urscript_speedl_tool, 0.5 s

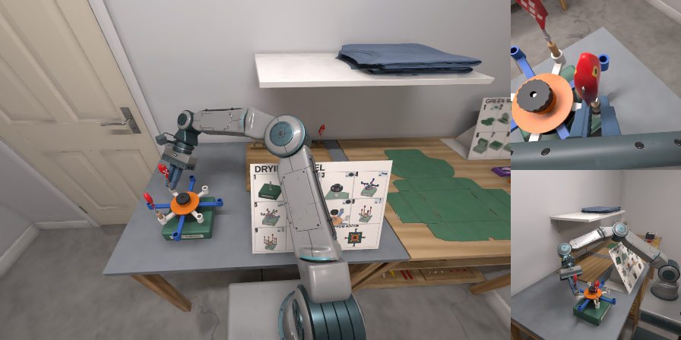R -293 475 422, -34 73 -59, -87 -1 49, 11. Base. Camera 616, 0 69 72, 100 0 0

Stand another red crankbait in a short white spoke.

speedl(in_tool([0.000, -0.001, 0.000, 0.01, 0.00, 0.00]), a=5)
rq_move(196)
set_base([0.000, 0.000, 0.000])
